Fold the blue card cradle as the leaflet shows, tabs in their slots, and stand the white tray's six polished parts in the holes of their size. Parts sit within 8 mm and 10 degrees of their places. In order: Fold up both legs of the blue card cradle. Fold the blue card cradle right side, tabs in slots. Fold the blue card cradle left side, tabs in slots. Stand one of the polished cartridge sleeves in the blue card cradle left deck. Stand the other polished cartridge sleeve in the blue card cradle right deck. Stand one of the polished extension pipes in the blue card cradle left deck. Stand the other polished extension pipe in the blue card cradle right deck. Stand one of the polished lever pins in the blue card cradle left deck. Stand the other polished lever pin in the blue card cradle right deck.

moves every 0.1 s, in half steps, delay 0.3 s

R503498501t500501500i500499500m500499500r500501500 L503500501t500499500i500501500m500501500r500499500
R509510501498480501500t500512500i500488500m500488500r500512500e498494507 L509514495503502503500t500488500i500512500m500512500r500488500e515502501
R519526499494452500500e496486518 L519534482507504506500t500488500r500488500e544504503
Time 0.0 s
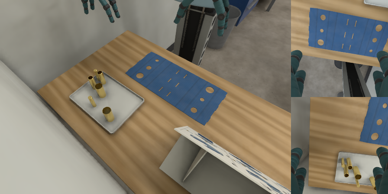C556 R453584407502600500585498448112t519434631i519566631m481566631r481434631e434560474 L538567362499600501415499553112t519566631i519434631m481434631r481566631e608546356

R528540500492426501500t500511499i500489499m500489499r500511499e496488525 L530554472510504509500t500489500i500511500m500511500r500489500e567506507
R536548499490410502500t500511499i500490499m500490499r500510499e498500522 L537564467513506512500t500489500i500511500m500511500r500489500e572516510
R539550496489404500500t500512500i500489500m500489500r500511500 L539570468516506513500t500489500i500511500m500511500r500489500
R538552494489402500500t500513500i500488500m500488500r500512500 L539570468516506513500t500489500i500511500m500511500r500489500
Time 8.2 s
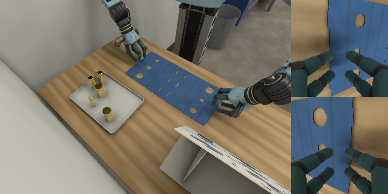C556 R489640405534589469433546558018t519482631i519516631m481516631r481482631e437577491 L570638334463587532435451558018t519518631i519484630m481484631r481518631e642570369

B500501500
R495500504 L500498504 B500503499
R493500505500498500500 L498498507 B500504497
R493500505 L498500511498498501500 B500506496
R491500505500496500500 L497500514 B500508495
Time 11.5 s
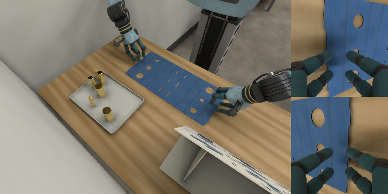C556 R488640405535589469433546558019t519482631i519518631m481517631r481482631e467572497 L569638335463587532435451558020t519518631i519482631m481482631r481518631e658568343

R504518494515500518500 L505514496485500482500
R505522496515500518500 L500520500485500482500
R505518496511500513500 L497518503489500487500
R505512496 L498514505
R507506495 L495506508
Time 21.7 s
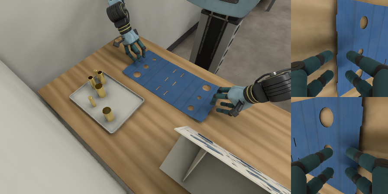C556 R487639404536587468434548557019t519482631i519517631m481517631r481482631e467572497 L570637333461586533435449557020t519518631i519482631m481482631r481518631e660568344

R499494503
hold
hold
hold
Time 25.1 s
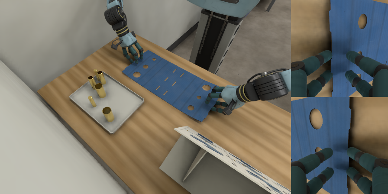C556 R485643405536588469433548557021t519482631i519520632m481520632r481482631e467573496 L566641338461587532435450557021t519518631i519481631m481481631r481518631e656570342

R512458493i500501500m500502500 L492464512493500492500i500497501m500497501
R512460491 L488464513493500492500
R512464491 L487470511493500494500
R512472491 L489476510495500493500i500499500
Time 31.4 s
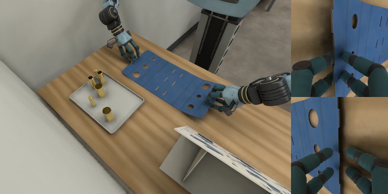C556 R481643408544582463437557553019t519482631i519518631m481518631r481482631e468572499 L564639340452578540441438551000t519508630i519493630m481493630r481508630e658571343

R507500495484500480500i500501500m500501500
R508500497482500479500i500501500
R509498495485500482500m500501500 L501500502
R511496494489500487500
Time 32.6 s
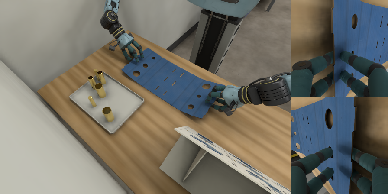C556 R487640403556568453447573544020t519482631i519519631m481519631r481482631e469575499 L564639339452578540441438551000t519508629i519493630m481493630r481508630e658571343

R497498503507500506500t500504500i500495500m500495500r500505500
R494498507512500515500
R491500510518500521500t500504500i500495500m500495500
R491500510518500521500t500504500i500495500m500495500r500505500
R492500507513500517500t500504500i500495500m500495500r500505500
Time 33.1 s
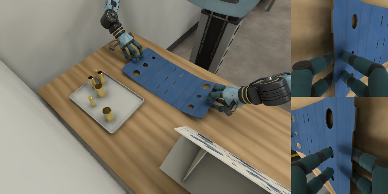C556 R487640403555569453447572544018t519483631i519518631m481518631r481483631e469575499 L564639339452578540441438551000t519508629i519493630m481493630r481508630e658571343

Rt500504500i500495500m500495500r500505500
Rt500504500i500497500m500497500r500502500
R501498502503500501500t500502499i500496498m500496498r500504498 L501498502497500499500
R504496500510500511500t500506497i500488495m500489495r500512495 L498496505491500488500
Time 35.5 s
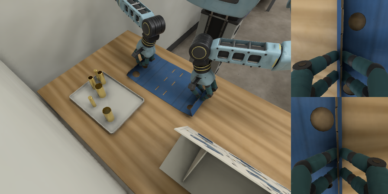C556 R493640398472594522428465560000t519493630i519507630m481507629r481493630e469578452 L556638346525595480428532561000t519507630i519493630m481493630r481506630e615575334

R523458483492500490500 L480458520507502508500e492476495
R527464480491500488500t500510495i500486493m500487494r500517491 L477464524510502509500e489466493
R528470479491500488500 L473470525510502511500t500491495i500515493m500516492r500483490
R530476478491498488500 L473474525510500511500
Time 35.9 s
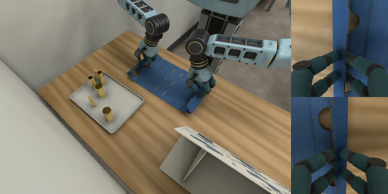C556 R495636396473594521428466560000t519492630i519506629m481506629r481492631e469573449 L553634348524595480427532561000t519508630i519493629m481493629r481507631e612574334

R531478480491498488500 L475478524510500511500
R523486487 L481486518t500490495i500514493m500515493r500482490
R515494494495500493500
L496498506503500503500
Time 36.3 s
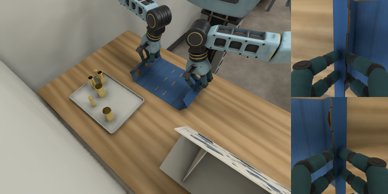C556 R499630392478596516426473562000t519492630i519506629m481506629r481492631e469571447 L549628351519597484426525563000t519508630i519494629m481494629r481507631e610570333

Rt500510494i500487494r500518490
hold
hold
Li500513495m500514494
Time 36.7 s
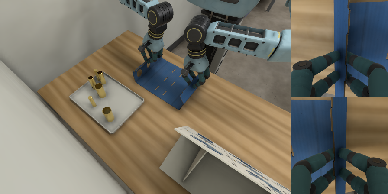C556 R502628390481597514426477563000t519492630i519506629m481506629r481492631e469571447 L546627353516598487425521563000t519508630i519494629m481494629r481508631e609569333

R501500502500500500500
hold
Ri500488495m500489495
R503500501 Li500513494r500481489
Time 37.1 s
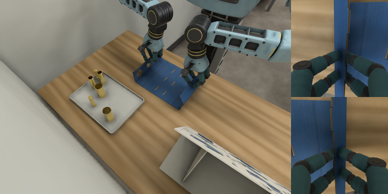C556 R502628390482597514426477563000t519492630i519506629m481506629r481492631e469571447 L546627353516598487425520563000t519508630i519494629m481494629r481507631e610569333

hold
Rt500506498i500493498m500494498r500510495 Lt500494497i500507497m500508497r500489495
Rt500501500i500499500m500499500r500501500 Lt500499500i500501500m500501500r500499500
Rt500498500i500502500m500502500r500498500 Lt500502500i500498500m500498500r500502500
Rt500496500i500504500m500504500r500496500 Lt500504500i500496500m500496500r500504500
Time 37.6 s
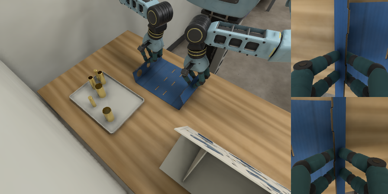C556 R502628390481597514426477563000t519492630i519506629m481506629r481492631e469571447 L546627353516598487425520563000t519508630i519494630m481494629r481508631e610569333

Rt500491499i500511500m500510500r500489499 Lt500509500i500490500m500490500r500511499
Rt500477500i500526500m500525501r500476499 Lt500522500i500475500m500475500r500523499
Rt500469501i500541499m500541499r500468500 Lt500531500i500460498m500460498r500531499
Rt500464501i500543499m500553494r500464500 Lt500536500i500448494m500448494r500536500
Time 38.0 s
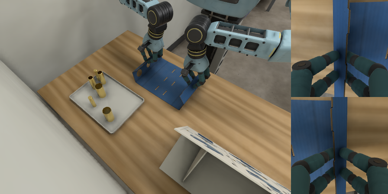C556 R502628390481597514426477563003t519489630i519509630m481509629r481490631e469571447 L546627353516598487425520563004t519511631i519491630m481491630r481510632e610569333

Rt500466500i500536500m500547494r500464500 Lt500533500i500462498m500463499r500536500
Ri500521500m500522499 Lt500521500i500479500m500479500r500526499
Rm500504502 Lt500512499i500494502m500494502
Rm500495504 Li500500502r500506499
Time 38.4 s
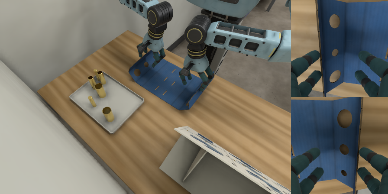C556 R502628390482597514426477563084t519451632i519551631m481556629r481454632e469571447 L546627353515598488425520563087t519549632i519445629m481445629r481545632e610569333

Lt500502500
Lm500501501
R495498508491500488500 L496500506503500503500
R478494521475498467500 L481500518509500512500
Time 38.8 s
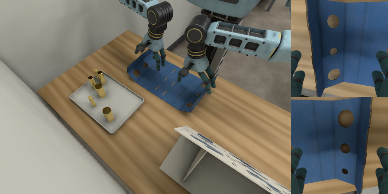C556 R502628390482597514426477563112t519434631i519566631m481568630r481434631e469571447 L546627353515598488425520563112t519566631i519433630m481433630r481565631e610569333

R464492535457498448500 L468500529516500520500
R457490539447500437500 L459498539519500523500
R461492538443500434500 L459498539520500525500
R468498529443502432500 L462500535520500525500
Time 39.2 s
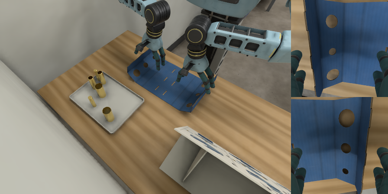C556 R501627391492600506423490563112t519434631i519566631m481566631r481434631e465572459 L545627355512599490425515564112t519566631i519434631m481434631r481566631e610570333

R473506520443502432500 L471500526516500520500
R477510517441502432500 L485500516511500513500
R479510512449504444500 L494500507
R484506508466504466500
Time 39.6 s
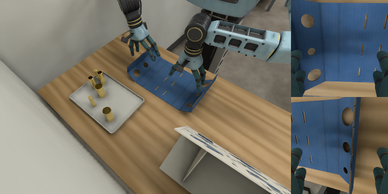C556 R496626396527594479427534560112t519434631i519566631m481566631r481434631e463571482 L538627360500600500424500564112t519566631i519434631m481434631r481566631e610572334

R491502503
hold
hold
hold
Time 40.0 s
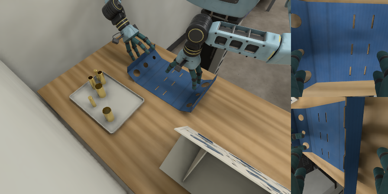C556 R493627398555571455446571545112t519434631i519566631m481566631r481434631e467571497 L535627363494600505424492564112t519566631i519434631m481434631r481566631e611573334

hold
hold
L496520506491500488500
R504500499499500498500 L489542510484500480500
R510514492495500493500 L489564510482500479500
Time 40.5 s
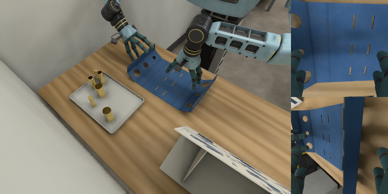C556 R493627398556568453447573544112t519434631i519566631m481566631r481434631e467571498 L535627362494600505424492564112t519566631i519434631m481434631r481566631e611573334

R520526484492500490500 L496570506486500486500
R533528475492500490500 L501560504491500493500
R542520470 L505546502494502496500
R547512466 L504534500
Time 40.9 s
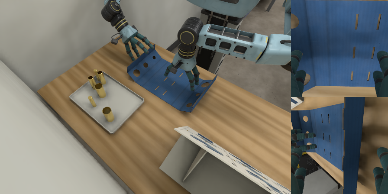C556 R493628397557567453448574543112t519434631i519566631m481566631r481434631e467572497 L534633363503600499424503564112t519566631i519434631m481434631r481566631e604575336

R544506464 L503530501497500499500
R541502466498500501500
R536500470 L503516501
R526500478
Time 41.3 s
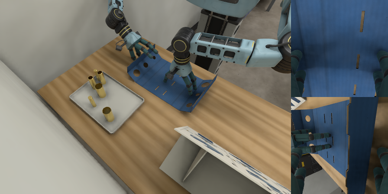C556 R499632392560563451452577541112t519434631i519566631m481566631r481434631e467576493 L534642364507600495424509565112t519566631i519434631m481434631r481566631e601578338

R517498487
R509492495m500499500e495492493 Lt500499500
R505484496i500499501e496492495
R507474495e494486496
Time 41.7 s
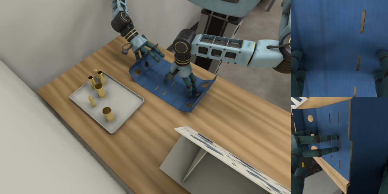C556 R506632387560563450451578540112t519434631i519566631m481567631r481434631e467579489 L534643364505600496424507564112t518567631i519434631m481434631r481566631e602578338

R510464492m500497501e496490495
R517460487i500497501
R522462485i500496502m500496502
R525468482i500495502m500495502
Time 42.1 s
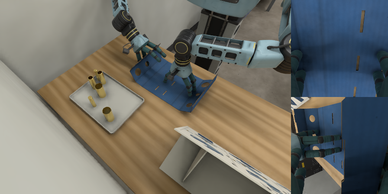C556 R507629386559563450451577540112t519434631i519569630m481568630r481434631e466578488 L534643364505600496424506565112t518566631i519434631m481434631r481566631e602579338

R527474480
R523480483i500494502m500494502
R519484487
R507488495i500494502
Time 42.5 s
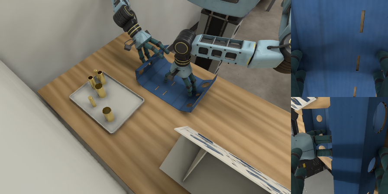C556 R510624384559563450451577541112t519434631i519569630m481568630r481434631e466577486 L534643364505600496424506565112t518566631i519434631m481434631r481566631e602578338

R495486504m500495502 Lr500500501
R473482520m500496502
R456478537
R440474552i500498501
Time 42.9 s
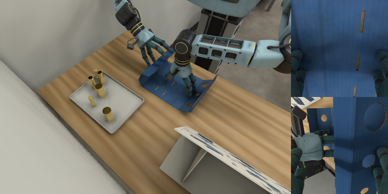C556 R513621382559563450451577541112t519434631i519566631m481566631r481434631e465577484 L534643364505600496424506565112t518566631i519434631m481434631r481566631e602578338

R435472556i500501500m500499500 Lt500500501
R451480541i500503499m500502499
Rm500503499
Rm500503499
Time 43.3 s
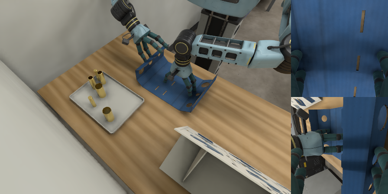C556 R505617388559563450451578540112t519434631i519563632m481563633r481434631e466572493 L534643364505600496424506565112t518566631i519434631m481434631r481566632e602578338

Lr500500499
R498500501
hold
R484506514503500503500t500512500i500489500m500489500r500512500
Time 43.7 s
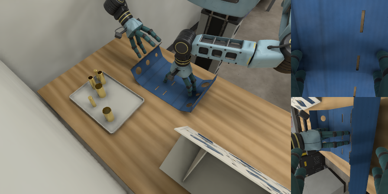C556 R501615392559563450452578540112t519434631i519565631m481565632r481434631e466571495 L534643364505600496424506565112t518566632i519434631m481434631r481566632e602578338

R458516537507500508500 Lt501499499
R438532553511500513500t500511499i500490499m500490499r500511499
R435552554512500515500t500511499i500490499m500490499r500510499
R449568542511500513500t500512500i500489500m500490500r500511500
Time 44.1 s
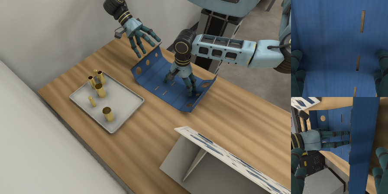C556 R500615392559563450451577541110t519437632i519563632m481563632r481437632e466570495 L534643364504600496424506564112t518566632i519434631m481434631r481566631e602578338

R469572526510500509500t500513500i500488500m500489500r500512500 Lt500499501r500500501
R492558507507500506500t500513500i500488500m500488500r500512500
R512536491t500512500i500489500m500489500r500512500
R527512480t500512500i500488500m500489500r500512500
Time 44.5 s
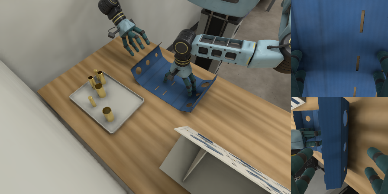C556 R490623400554570454446571545079t519454631i519549631m481549631r481451631e467568500 L534643364505600496424506565112t519566630i519434631m481434631r481566630e602578338

R535494472500500500500t500512500i500488500m500488500r500512500
R541482466497500499500t500511500i500488500m500488500r500512500
R543478465497500497500t500505500i500488500m500488500r500511500
R543480465t500503500i500494500m500494500r500505500
